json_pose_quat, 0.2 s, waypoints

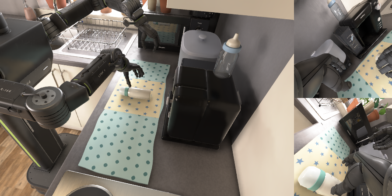R 522 140 90, 28 -3 -96, 24 97 4, 68, tips 12 -1 104, 18 79 106, 3 80 106, -11 81 102, -23 81 90. L 569 269 199, 0 0 -100, -99 12 0, 36, tips 12 -15 105, 18 -63 105, 3 -64 105, -10 -64 102, -23 -66 92. Camera 709 -511 615, -13 71 -69, 98 21 3
{"right": {"position": [0.522, 0.140, 0.090], "rotation": [0.143, 0.120, 0.982, 0.001], "gripper": 0.068, "thumb": [0.012, -0.001, 0.104], "index": [0.018, 0.079, 0.106], "middle": [0.003, 0.080, 0.106], "ring": [-0.011, 0.081, 0.102], "little": [-0.023, 0.081, 0.090]}, "left": {"position": [0.569, 0.269, 0.199], "rotation": [0.001, 0.664, -0.748, 0.000], "gripper": 0.036, "thumb": [0.012, -0.015, 0.105], "index": [0.018, -0.063, 0.105], "middle": [0.003, -0.064, 0.105], "ring": [-0.010, -0.064, 0.102], "little": [-0.023, -0.066, 0.092]}}

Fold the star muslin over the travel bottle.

{"right": {"rotation": [0.144, 0.119, 0.982, 0.001], "index": [0.018, 0.080, 0.106], "little": [-0.023, 0.081, 0.089]}, "left": {"rotation": [0.000, 0.664, -0.748, 0.001], "middle": [0.003, -0.063, 0.105]}}
